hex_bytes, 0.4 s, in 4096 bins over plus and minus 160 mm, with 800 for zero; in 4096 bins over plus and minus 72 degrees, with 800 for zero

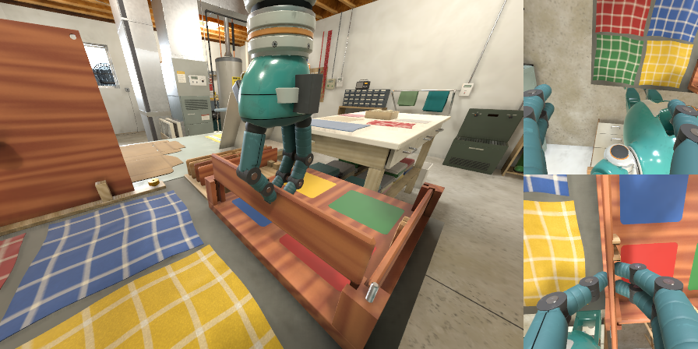R 18 116 203, 1 100 4, 77 -3 64, 2, tips 0 -9 145, 12 10 146, -12 10 146. L -363 -266 -115, 0 100 0, 75 0 67, 126, tips 0 75 145, 12 -74 147, -12 -74 147. Base. Head -42 25. Camera 259, 0 42 91, 100 0 0

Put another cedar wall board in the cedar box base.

80B809805800800800FFF800800800800800800800800800800800800800800800000800800800800800800800800800800800800800800
